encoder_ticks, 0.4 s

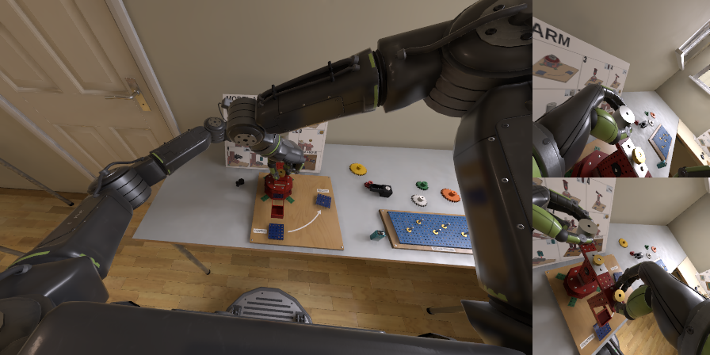R joints 118 0 -114 98 96 -93 146, 435 -8 1016, -2 3 -100, 55 -83 -4, 24, tips 8 27 124, 24 67 125, 7 65 125, -10 42 58, -22 41 53. L joints 64 28 -66 65 139 -41 3, 595 -6 1019, -33 -91 -24, -94 34 0, 32, tips 15 -23 124, 24 -70 124, 6 -70 125, -10 -43 56, -22 -42 51. Torso joints 431. Base. Head 5 50. Camera 101 8 1395, 63 5 -77, 8 -100 0
3392,2052,746,3160,3145,985,3707,24,8,27,124,24,67,125,7,65,125,-10,42,58,-22,41,53,2772,2364,1292,2785,3625,1584,2083,32,15,-23,124,24,-70,124,6,-70,125,-10,-43,56,-22,-42,51,431,0,0,2048,2102,2622

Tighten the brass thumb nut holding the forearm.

3416,2210,742,3370,2893,1216,3342,30,14,24,124,23,70,125,7,69,125,-10,41,64,-21,39,58,2771,2364,1292,2786,3625,1585,2082,17,16,-43,118,23,-61,122,6,-62,123,-10,-43,56,-21,-41,52,431,0,0,2048,2101,2622
